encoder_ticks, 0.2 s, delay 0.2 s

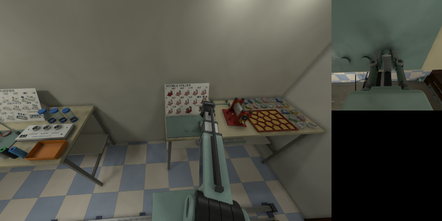R joints 18 87 70 70 0 -87 163, 621 -181 27, 0 -1 -100, -1 -100 1, 23. Torso joints 605. Base. Camera 37 165 791, 72 -5 -69, -6 -100 0
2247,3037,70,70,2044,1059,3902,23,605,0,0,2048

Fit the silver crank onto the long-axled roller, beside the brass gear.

2270,3108,64,64,2060,1046,3884,10,605,0,0,2048
